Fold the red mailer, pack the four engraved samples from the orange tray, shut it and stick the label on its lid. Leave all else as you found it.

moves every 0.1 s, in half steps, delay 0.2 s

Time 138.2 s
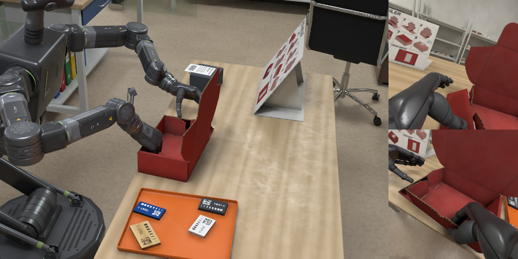C532 R476747604488591540598517492000t515541624i520554625m504552625r487549621l472550609e398698533 L512739652523553419403517483096t515506624i521396625m504395625r487395622l472396603e450711760

hold
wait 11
Lt501501500
hold
Lt501501499
hold
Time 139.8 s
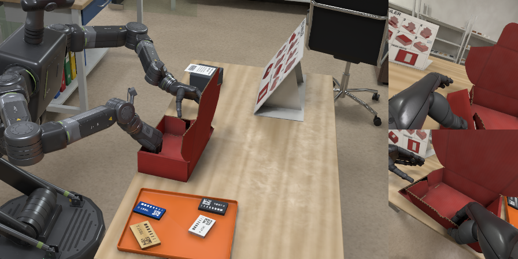C532 R476747604488591540598517492000t515541624i520554625m504552625r487549621l472550609e398698533 L512739652523553419403517483096t516506624i521396625m504395625r487395622l472396603e450711760

hold
Lt500500501
hold
hold
Lt499500499
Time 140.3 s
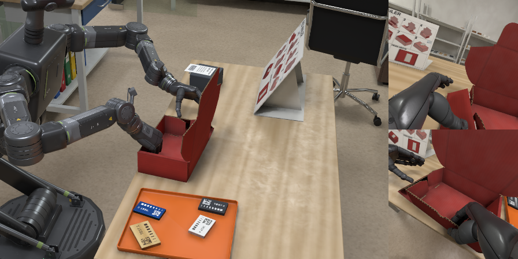C532 R476747604488591540598517492000t515541624i520554625m504552625r487549621l472550609e398698533 L512739652523553419403517483096t517506624i521396625m504395625r487395622l472396603e450711760

Lt499499501i500501501m500501500r500501500l500501500
L499480504t499492501i500506501m500506500r500506500l500505503
L501454508t499487501i500512501m500512500r500512500l500507504
L502434514503500500500t499490500i500513500m500512500r500512500e499446512
Re503496502 L499430514504502501500t500493499i500511500m500512500r500511500l501507503e497436510
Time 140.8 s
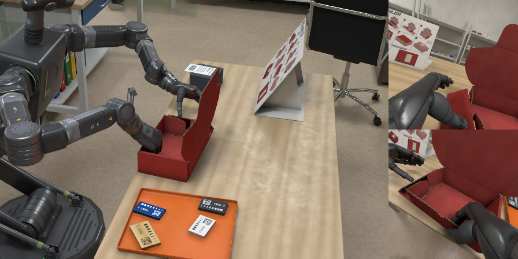C532 R476747604488591540598517492000t515541624i520554625m504552625r487549621l472550609e398698533 L512735652523553418403517483083t515499625i521402626m504401625r487401622l472400605e450709761

L498442506515508504500t500503499i500501500m500502500r500505500l500506502e500424500
L496460489526516505500t501488499i500506500m500505500r500507500l500509502e506410482
L494480478538520506500t501472496i500514499m500508499
L493490472540522507500t499500500i500498500m500501500r500501500
L492494474540522507500t499507500i500498500m500503500r500501500
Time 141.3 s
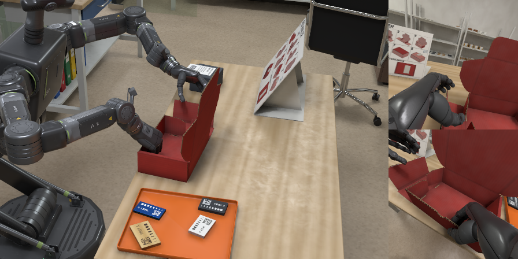C532 R476747604488591540598517492000t515541624i520554625m504552625r487549621l472550609e398698533 L512724652515566426401516494054t516484624i521417626m504413625r487414622l472413609e451690759

L492498474540522507500t499513501i500497500m500502500r500502500l500501500
L492498474541522505500t500505500i500502499m500502500r500501500l500500501
L491498471542522507500
L491498471541522508500
L491500471540522507500
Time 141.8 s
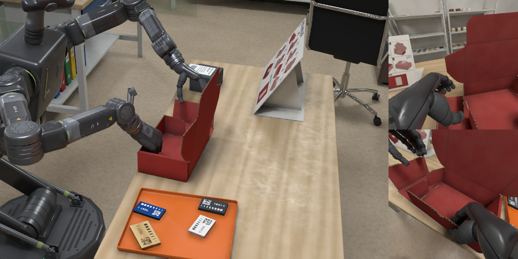C532 R476747604488591540598517492000t515541624i520554625m504552625r487549621l472550609e398698533 L510725646499588452402508517059t515490624i521416625m504416625r487415622l472413609e452673745

Rt503537479i499478489r500498499 L491500478529516504500
hold
hold
hold
hold
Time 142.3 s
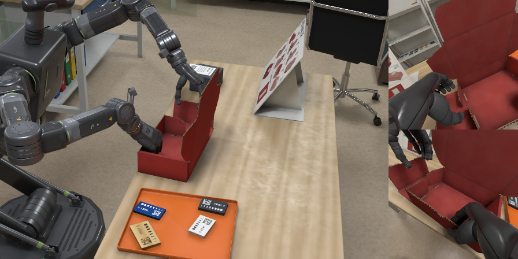C532 R476747604488591540598517492000t516541624i520554625m504552625r487549621l472550609e398698533 L508725643491595471404500529060t515490624i521416625m504415625r487415622l472413610e454670735

L499524504510502497500e502496484
L498548506519502494500
L498562503518500496500
L499558502
L499554502501500498500
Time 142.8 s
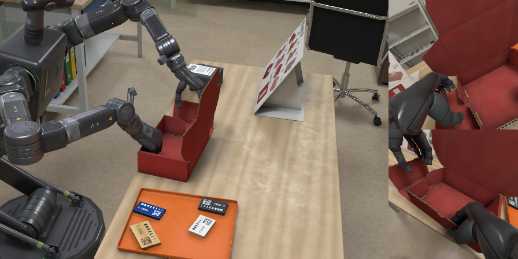C532 R476747604488591540598517492000t516541624i520554625m504552625r487549621l472550609e398698533 L508733644494598480404500529060t515490624i521416625m504415625r487415622l472413610e455670731

L500548497498500499500
L494532481494500501500e508514483
L489516462490500503500
L483506452490500503500
L483506452490500503500
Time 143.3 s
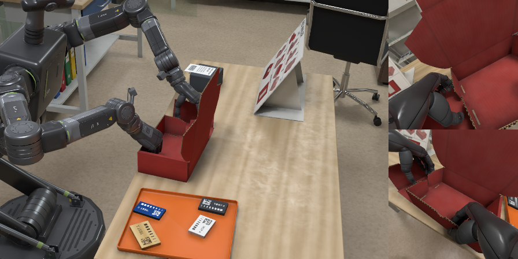C532 R476747604488591540598517492000t516541624i520554625m504552625r487549621l472550609e398698533 L507743640493597478404500529060t515490624i521416625m504415625r487415622l472413610e457674728

L481504451490500503500i500500501
L481502456492500501500
L486500472494500501500
L493500490
Lt501501500
